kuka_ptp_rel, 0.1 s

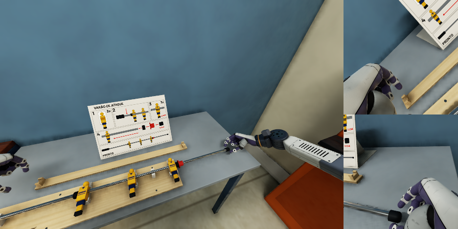R joints 35 78 -53 85 140 -46 -23, 512 -387 51, -12 69 -71, 98 17 0, 18, tips 15 24 125, 15 70 126, 6 43 74, -10 40 66, -21 39 59. L joints -22 61 48 122 70 -86 9, 401 486 174, 0 0 -100, -100 0 0, 32, tips 15 -14 124, 15 -79 125, 6 -43 74, -10 -41 66, -21 -39 60. Torso joints 705. Base. Camera 137 -12 574, 81 -11 -57, -13 -99 0

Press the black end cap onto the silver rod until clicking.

R: PTP_REL {A1 1.94, A2 0.19, A3 -1.82, A4 -0.99, A5 0.84, A6 -0.82, A7 -0.61}
R: GRIP(9.0)
R: SET_thumb({thumb_x 0.0, thumb_y 3.4, thumb_z 0.0})
R: SET_index({index_x -0.4, index_y -2.6, index_z 0.0})
L: PTP_REL {A1 0.22, A2 0.39, A3 0.25, A4 -0.08, A5 0.38, A6 -0.36, A7 0.17}
L: GRIP(32.0)
SET_torso({t1 -3.7})
